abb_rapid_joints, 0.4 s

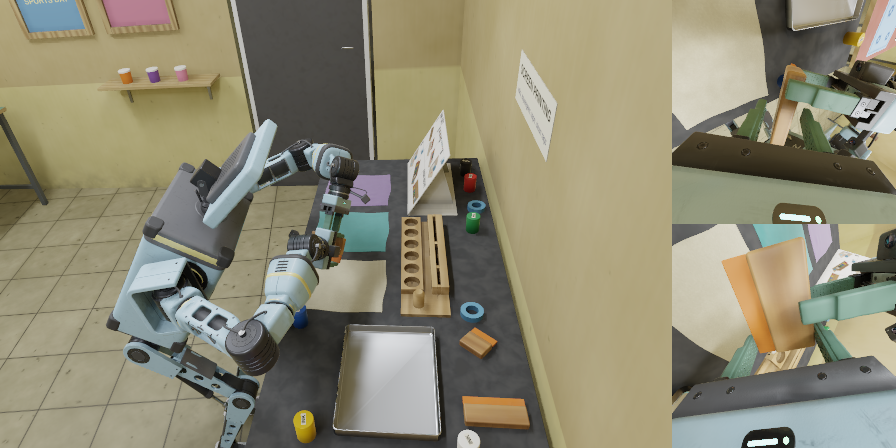R joints 133 44 -84 121 89 -47 -73, 500 -27 202, 34 71 -62, 26 56 78, 75. L joints 137 29 -83 91 -48 78 40, 478 13 226, -26 -56 -79, -33 -71 62, 48. Torso joints 305. Base. Camera 619 -1171 1112, -8 81 -58, 100 4 -9
T_ROB_R: MoveAbsJ [132.8,44.5,-83.6,120.7,88.7,-47.5,-72.9], vmax, fine, tool0;
T_ROB_R: g_MoveTo 75.3;
T_ROB_L: MoveAbsJ [137.0,28.7,-82.9,91.0,-48.5,78.2,39.9], vmax, fine, tool0;
T_ROB_L: g_MoveTo 47.9;
Set_torso [305.2];
Set_base [0.0,0.0,0.0];

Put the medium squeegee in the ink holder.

T_ROB_R: MoveAbsJ [132.8,44.5,-83.5,120.7,88.8,-47.5,-72.9], vmax, fine, tool0;
T_ROB_R: g_MoveTo 65.3;
T_ROB_L: MoveAbsJ [135.9,28.2,-83.5,92.7,-49.7,76.0,40.7], vmax, fine, tool0;
T_ROB_L: g_MoveTo 43.9;
